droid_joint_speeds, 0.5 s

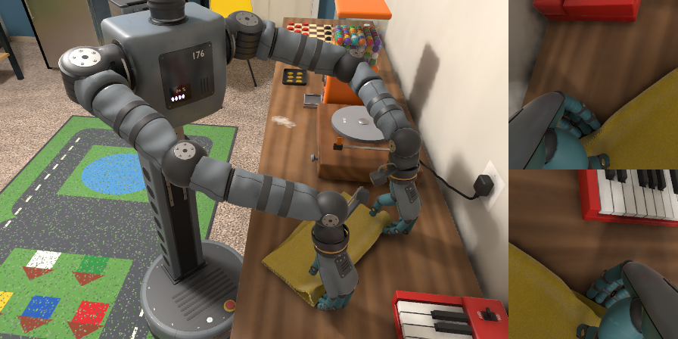R joints 73 -7 -85 35 67 -71 39, 532 50 33, -43 -4 -90, 90 9 -44, 38, tips 15 21 124, 20 73 126, 4 75 127, -14 73 123, -29 77 111. L joints 71 48 -85 72 74 -67 32, 503 286 33, -43 -4 -90, -90 -9 43, 35, tips 15 -22 124, 21 -71 126, 4 -73 125, -14 -76 123, -29 -76 111. Torso joints 741. Camera 773 -328 697, -60 48 -65, 62 78 1

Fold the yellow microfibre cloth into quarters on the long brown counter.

[0.00, 0.00, 0.00, 0.00, 0.00, 0.00, 0.00, 0.46, 0.000, 0.005, 0.000, 0.001, -0.007, -0.001, 0.000, 0.001, 0.000, 0.001, -0.004, -0.002, 0.002, 0.004, 0.000, 0.00, 0.00, 0.00, 0.00, 0.00, 0.00, 0.00, 0.46, 0.002, -0.003, 0.000, 0.001, -0.003, -0.001, -0.001, -0.003, 0.001, 0.001, -0.007, -0.003, 0.002, -0.006, 0.000, 0.000]
